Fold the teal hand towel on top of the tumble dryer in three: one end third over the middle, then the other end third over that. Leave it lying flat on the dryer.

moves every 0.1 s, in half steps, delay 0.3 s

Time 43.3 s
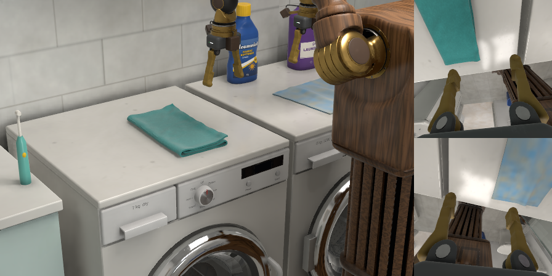C524 R576654735500600500580500560100e649582751 L513656692500600500575500566100e565551657

hold
hold
hold
hold
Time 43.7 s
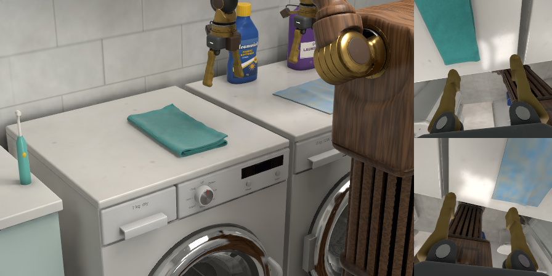C524 R576654735500600500580500560100e649582751 L513656692500600500575500566100e565551657

hold
hold
hold
hold
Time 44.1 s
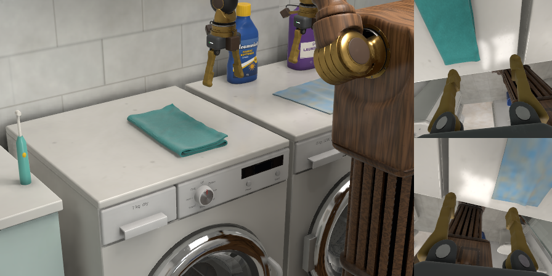C524 R576654735500600500580500560100e649582751 L513656692500600500575500566100e565551657

hold
hold
hold
hold
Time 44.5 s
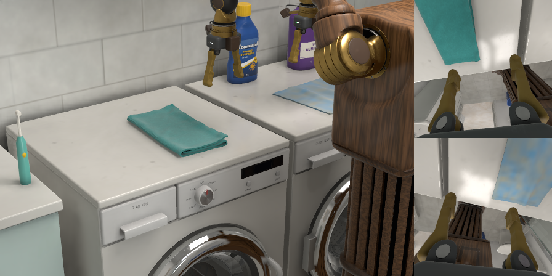C524 R576654735500600500580500560100e649582751 L513656692500600500575500566100e565551657

done
